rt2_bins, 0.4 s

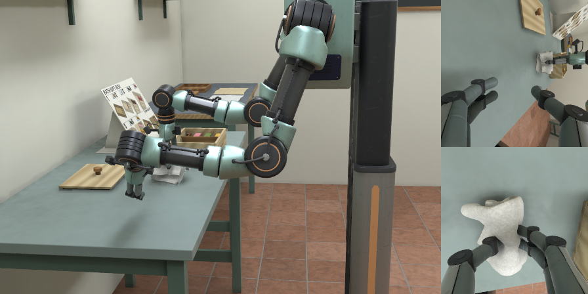R 530 -244 59, -1 -13 -99, -1 -99 13, 14, tips 0 -22 145, 12 9 147, -12 9 147. L 522 142 111, 15 -79 -60, -21 -61 76, 50, tips 0 34 146, 12 -33 147, -12 -33 147. Base. Camera 110 1551 563, 13 -96 -24, -99 -13 -2

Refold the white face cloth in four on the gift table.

0 128 118 125 104 128 128 255 128 128 128 128 128 128 128 128 128 128 128 128 128 128 128 154 128 128 128 128 128 128 128 128 128 128 128 128
